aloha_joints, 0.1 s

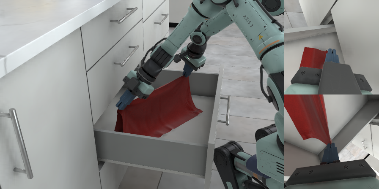R joints -53 62 -47 75 -1 27 107, 520 33 523, 45 -9 -89, 88 25 42, 2. L joints -33 48 -59 100 -51 21 156, 425 387 524, 20 63 -75, 87 23 43, 2. Torso joints 32. Camera -431 761 1075, 77 -41 -48, -49 -87 -3
[-0.584, 0.832, -1.024, 1.747, -0.890, 0.369, 2.724, 0.02, -0.918, 1.087, -0.820, 1.313, -0.023, 0.465, 1.864, 0.02, 0.032]

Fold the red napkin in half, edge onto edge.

[-0.673, 0.801, -1.160, 1.822, -0.747, 0.350, 2.756, 0.00, -0.825, 1.075, -0.696, 1.155, -0.061, 0.410, 1.689, 0.02, 0.032]
